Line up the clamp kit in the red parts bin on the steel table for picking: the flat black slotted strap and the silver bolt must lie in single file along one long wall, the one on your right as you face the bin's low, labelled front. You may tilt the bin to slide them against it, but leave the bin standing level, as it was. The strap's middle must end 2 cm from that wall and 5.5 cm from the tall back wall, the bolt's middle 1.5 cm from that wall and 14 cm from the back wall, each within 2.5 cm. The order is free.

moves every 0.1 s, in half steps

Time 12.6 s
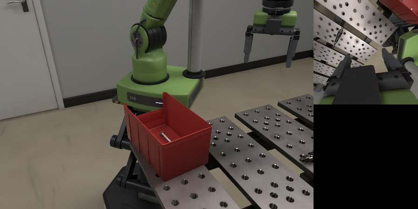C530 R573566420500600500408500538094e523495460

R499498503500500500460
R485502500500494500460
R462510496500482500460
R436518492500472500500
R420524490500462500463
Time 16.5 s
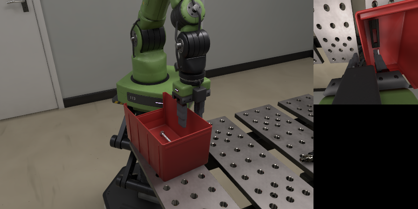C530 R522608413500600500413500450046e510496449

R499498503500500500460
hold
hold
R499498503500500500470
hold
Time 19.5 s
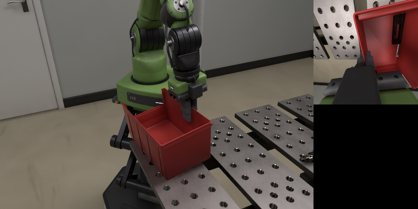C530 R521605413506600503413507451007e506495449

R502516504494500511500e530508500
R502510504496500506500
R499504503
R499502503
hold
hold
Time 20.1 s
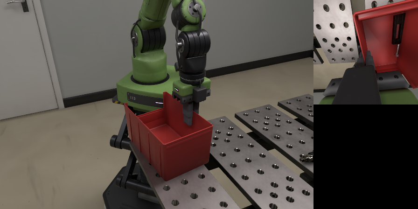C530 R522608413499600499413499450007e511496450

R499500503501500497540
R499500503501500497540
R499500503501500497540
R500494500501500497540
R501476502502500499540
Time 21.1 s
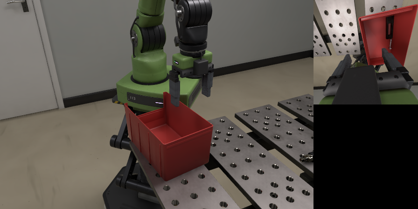C530 R522586413500600500413500450094e505489461

R499452503
R499482503
hold
hold
hold
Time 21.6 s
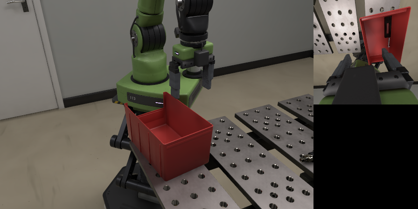C530 R522583413500600500413500450094e503488464

hold
hold
hold
hold
hold
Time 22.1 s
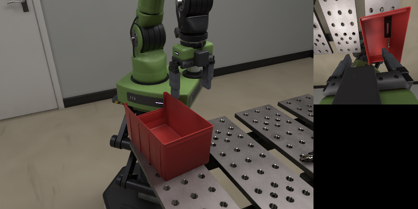C530 R522583413500600500413500450094e503488464

done
